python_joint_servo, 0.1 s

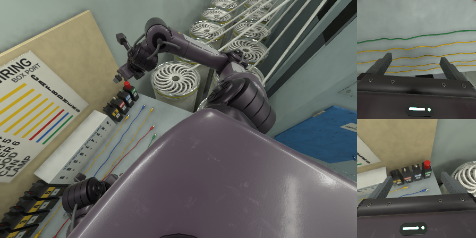R joints 31 66 -17 126 -73 -40 119, 545 -291 347, 76 0 -65, 0 -100 0, 110. L joints -22 6 -23 132 -11 -110 34, 290 100 131, 0 0 -100, 0 -100 0, 110. Torso joints 871. Base. Head -55 60. Camera 93 -58 715, 28 -41 -87, -82 -57 0
right.servo_j([0.545, 1.150, -0.299, 2.197, -1.269, -0.701, 2.083])
right.gripper.move(0.110)
left.servo_j([-0.385, 0.098, -0.403, 2.309, -0.189, -1.923, 0.587])
left.gripper.move(0.110)
torso.move(0.871)
base.move(0.000, 0.000, 0.000)
head.move(-0.961, 1.048)

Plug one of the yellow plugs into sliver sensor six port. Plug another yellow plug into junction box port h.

right.servo_j([0.546, 1.150, -0.300, 2.196, -1.269, -0.701, 2.082])
head.move(-0.959, 1.048)
